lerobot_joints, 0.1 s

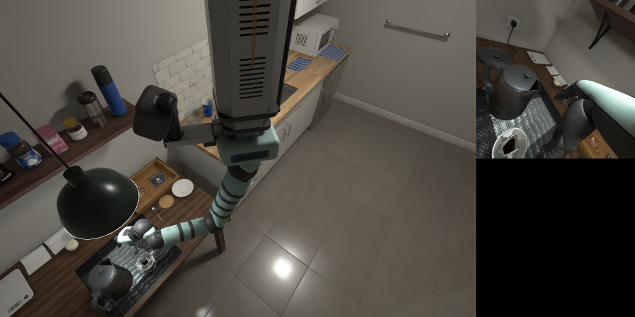R joints -13 17 96 57 -66 -30, 551 11 273, 5 -2 -100, 95 -31 5, 96, tips 15 -12 123, 25 101 126, 5 106 125, -16 106 122, -39 101 104. Torso joints 533. Base. Camera 112 504 1397, -12 -63 -77, -98 19 -1
{"j1.pos": -13.5, "j2.pos": 16.7, "j3.pos": 95.7, "j4.pos": 57.0, "j5.pos": -66.4, "j6.pos": -29.7, "grip.pos": 100, "thumb_x.pos": 14.6, "thumb_y.pos": -11.7, "thumb_z.pos": 123.1, "index_x.pos": 25.5, "index_y.pos": 101.0, "index_z.pos": 125.8, "middle_x.pos": 5.0, "middle_y.pos": 106.3, "middle_z.pos": 125.3, "ring_x.pos": -16.1, "ring_y.pos": 106.2, "ring_z.pos": 121.9, "little_x.pos": -39.4, "little_y.pos": 100.7, "little_z.pos": 103.9, "t1.pos": 532.9, "forward.pos": 0.0, "left.pos": 0.0, "turn_left.pos": 0.0}

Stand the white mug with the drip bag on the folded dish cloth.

{"j1.pos": -14.2, "j2.pos": 17.1, "j3.pos": 94.3, "j4.pos": 59.1, "j5.pos": -65.7, "j6.pos": -29.6, "grip.pos": 100, "thumb_x.pos": 14.7, "thumb_y.pos": -11.9, "thumb_z.pos": 123.4, "index_x.pos": 25.5, "index_y.pos": 105.0, "index_z.pos": 124.3, "middle_x.pos": 5.0, "middle_y.pos": 106.2, "middle_z.pos": 125.3, "ring_x.pos": -16.4, "ring_y.pos": 105.9, "ring_z.pos": 121.8, "little_x.pos": -39.8, "little_y.pos": 102.4, "little_z.pos": 103.4, "t1.pos": 532.9, "forward.pos": 0.1, "left.pos": 0.2, "turn_left.pos": 0.0}
